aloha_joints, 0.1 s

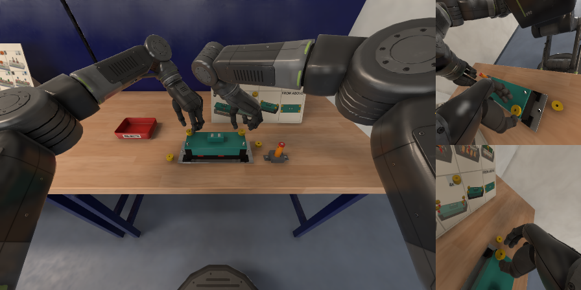R joints 126 3 -115 67 101 -110 140, 563 -85 107, 0 0 -100, 5 -100 0, 34, tips 15 22 124, 24 71 125, 6 71 125, -10 40 66, -21 39 59. L joints 111 20 -92 52 135 -98 -88, 562 99 106, 0 0 -100, 58 82 0, 35, tips 15 -22 124, 23 -72 126, 6 -72 125, -10 -40 66, -22 -39 60. Torso joints 180. Base. Head 0 36. Camera 167 1 413, 70 0 -71, 0 -100 0
[1.934, 0.352, -1.614, 0.908, 2.348, -1.707, -1.539, 0.36, 0.015, -0.022, 0.124, 0.023, -0.072, 0.126, 0.006, -0.072, 0.125, -0.010, -0.040, 0.066, -0.022, -0.039, 0.060, 2.200, 0.048, -2.006, 1.166, 1.762, -1.927, 2.447, 0.36, 0.015, 0.022, 0.124, 0.024, 0.071, 0.125, 0.006, 0.071, 0.125, -0.010, 0.040, 0.066, -0.021, 0.039, 0.059, 0.180, 0.000, 0.000, 0.000, 0.002, 0.621]

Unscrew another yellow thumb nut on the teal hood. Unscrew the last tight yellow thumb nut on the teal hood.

[1.933, 0.350, -1.614, 0.900, 2.347, -1.710, -1.542, 0.36, 0.015, -0.022, 0.124, 0.023, -0.072, 0.126, 0.006, -0.072, 0.125, -0.010, -0.040, 0.066, -0.021, -0.039, 0.060, 2.198, 0.051, -2.007, 1.165, 1.758, -1.925, 2.444, 0.36, 0.015, 0.023, 0.124, 0.024, 0.071, 0.125, 0.006, 0.072, 0.125, -0.010, 0.040, 0.065, -0.021, 0.039, 0.059, 0.180, 0.000, 0.000, 0.000, 0.002, 0.621]
